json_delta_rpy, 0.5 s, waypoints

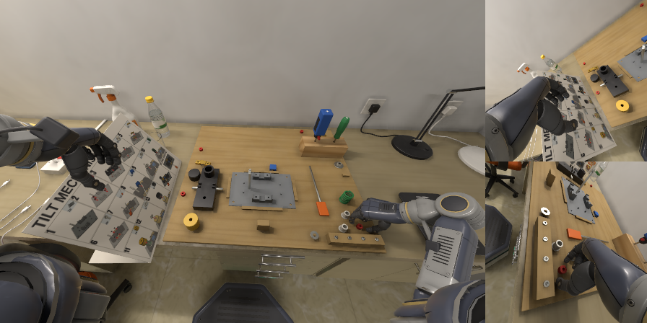R 362 -384 28, 0 0 -100, 50 87 -1, 22, tips 15 21 124, 15 73 126, 6 44 74, -10 40 66, -21 39 60. L 322 301 325, 0 0 -100, -100 -9 0, 50, tips 15 -14 125, 21 -79 125, 4 -80 125, -13 -80 122, -28 -81 110. Base. Head 3 48. Camera 110 4 612, 67 3 -75, 5 -100 0

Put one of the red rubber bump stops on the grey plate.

{"right": {"position": {"x": 0.1, "y": -0.1, "z": -0.8}, "rotation": {"roll": 0.0, "pitch": -0.1, "yaw": 0.0}, "grip": 0.12, "thumb": {"thumb_x": 0.1, "thumb_y": 7.0, "thumb_z": 0.5}, "index": {"index_x": 0.0, "index_y": -9.1, "index_z": -0.3}, "middle": {"middle_x": 0.0, "middle_y": 0.1, "middle_z": 0.0}, "ring": {"ring_x": -0.6, "ring_y": 0.3, "ring_z": 0.1}, "little": {"little_x": 0.3, "little_y": 0.1, "little_z": -0.6}}, "left": {"position": {"x": 0.0, "y": 0.0, "z": -0.1}, "thumb": {"thumb_x": 0.3, "thumb_y": -0.3, "thumb_z": 0.0}, "index": {"index_x": -0.7, "index_y": -0.6, "index_z": -0.1}, "middle": {"middle_x": 0.0, "middle_y": 0.7, "middle_z": -0.1}, "ring": {"ring_x": 0.0, "ring_y": -0.2, "ring_z": 0.0}, "little": {"little_x": 0.2, "little_y": 0.6, "little_z": -0.1}}, "base": {"forward": 0.0, "left": -0.2, "turn_left": 0.0}}
